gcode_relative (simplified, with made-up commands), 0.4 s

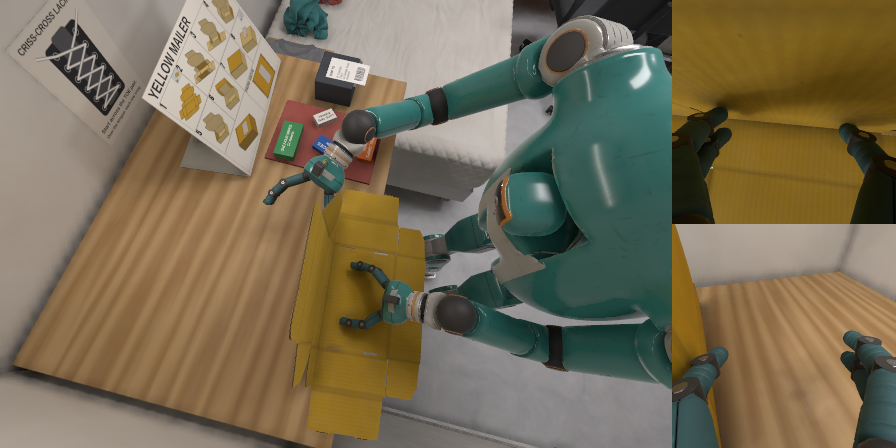R 556 -88 113, 64 64 -42, 74 -67 11, 117, tips 0 -67 146, 12 67 147, -12 67 147. L 440 78 20, 74 -32 -59, 36 93 -7, 111, tips 0 65 145, 12 -63 146, -12 -62 147. Base. Camera 523 163 741, -8 -34 -94, -99 11 5

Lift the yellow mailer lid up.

T1 G91 G1 X-61.1 Y24.7 Z-5.6 A0.0 B0.0 C0.0 S119.2
T1 M100 (thumb) 0.0 -1.6 -1.1
T2 G91 G1 X0.0 Y0.0 Z0.0 A0.0 B0.0 C0.0 S96.2
T2 M100 (thumb) 0.0 -1.2 0.9
